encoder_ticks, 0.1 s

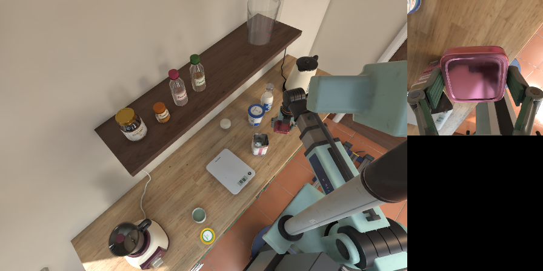R joints -57 93 47 45 0 -93 27, 351 464 145, 1 0 -100, 50 -86 0, 81. Torso joints 712. Base. Camera -282 266 1060, 30 43 -85, 71 -70 -10
1398,3109,47,45,2044,991,2355,81,712,0,0,2048

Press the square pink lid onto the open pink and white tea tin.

1329,3123,36,34,2048,971,2310,66,712,0,0,2048
